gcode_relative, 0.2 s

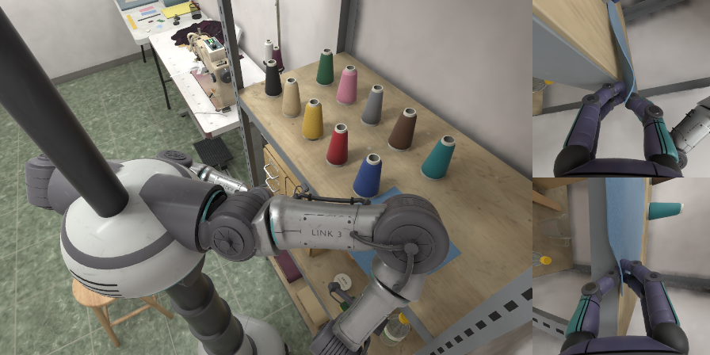R 68 -430 8, 86 -39 -32, 29 -14 95, 0, tips 0 -2 97, 8 3 97, -8 0 97. L 183 -316 1, -4 -99 -10, -37 -7 93, 0, tips 0 3 97, 8 -2 97, -8 -1 97. Camera -204 -333 613, 59 25 -77, 30 -95 -8

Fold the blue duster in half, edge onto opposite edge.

T2 G91 G1 X-1.1 Y-0.3 Z0.7
T2 M100 (thumb) 0.0 -1.1 -1.0
T2 M100 (index) 0.0 1.0 -1.0
T2 M100 (middle) 0.0 1.0 -1.0
